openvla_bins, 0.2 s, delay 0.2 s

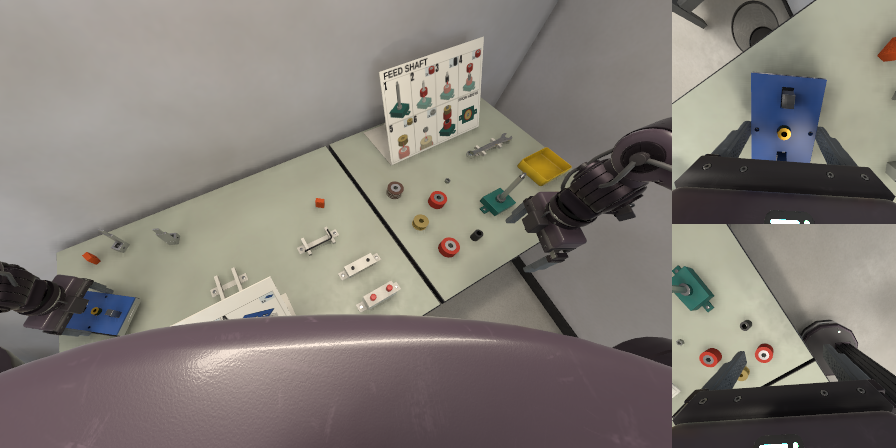R 418 42 584, 0 48 87, 1 87 -48, 110. L -606 219 653, -1 48 88, 13 -87 48, 92. Base. Camera 724, 0 -48 -88

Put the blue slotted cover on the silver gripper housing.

128 128 128 128 128 128 255 128 128 128 128 128 128 255 128 128 128
